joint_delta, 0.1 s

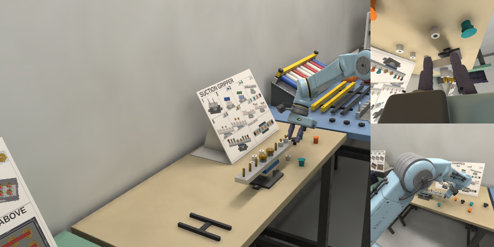R joints 33 49 6 74 3 80 40, 622 -223 85, 12 48 -87, -97 25 1, 28. Torso joints 498. Base. Camera 28 1241 715, 56 -76 -34, -81 -58 -5

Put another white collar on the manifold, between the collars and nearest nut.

R505516503518525460495500
